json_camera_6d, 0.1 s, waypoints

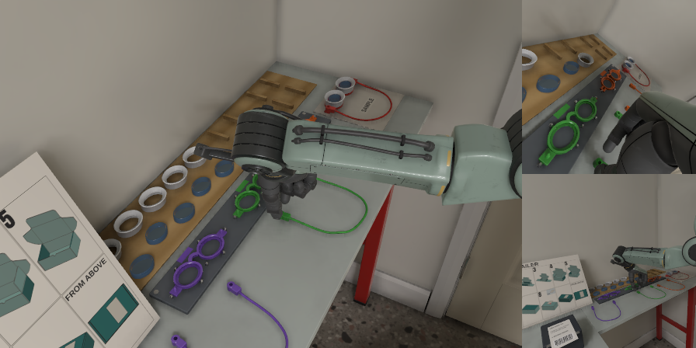R 36 51 913, 0 75 66, 42 -60 68, 8, tips 19 37 149, 21 76 150, 8 52 90, -13 49 80. Base. Camera 1428, 0 -75 -66
{"arm": {"position": [0.036, 0.051, 0.913], "rotation": [-0.908, -0.275, 0.316, 0.419, -0.602, 0.679], "gripper": 0.008, "thumb": [0.019, 0.037, 0.149], "index": [0.021, 0.076, 0.150], "middle": [0.008, 0.052, 0.090], "ring": [-0.013, 0.049, 0.080]}, "base": [0.000, 0.000, 0.000]}

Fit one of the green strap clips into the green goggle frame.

{"arm": {"position": [0.037, 0.055, 0.917], "rotation": [-0.908, -0.275, 0.316, 0.419, -0.602, 0.680], "gripper": 0.008, "thumb": [0.020, 0.037, 0.149], "index": [0.021, 0.077, 0.151], "middle": [0.008, 0.052, 0.090], "ring": [-0.013, 0.049, 0.080]}, "base": [0.000, 0.000, 0.000]}
